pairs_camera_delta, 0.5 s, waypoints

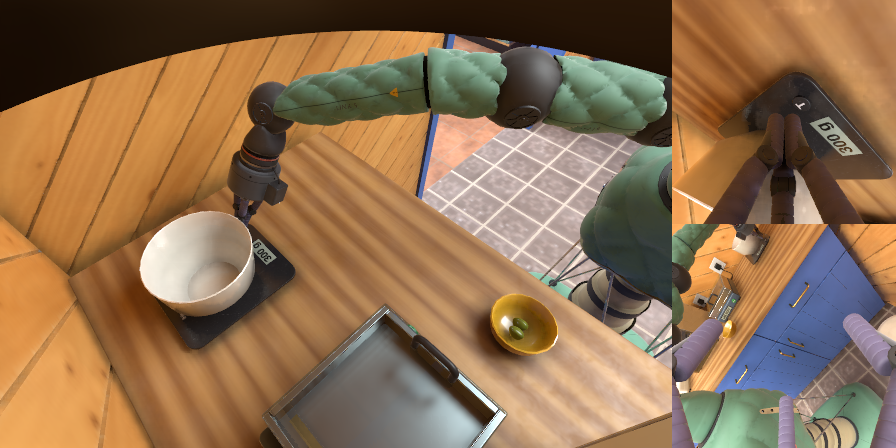R 511 -511 844, -75 67 1, -41 -47 78, 102. L -183 4 719, -35 75 56, 83 -2 56, 2. Camera 606, -4 -63 -78

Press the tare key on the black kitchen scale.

R: position x=+0 y=+0 z=+0 rotation rx=+0.0 ry=-0.1 rz=+0.0 | L: position x=-2 y=+10 z=+10 rotation rx=+0.0 ry=-0.1 rz=+0.0 grip=-2
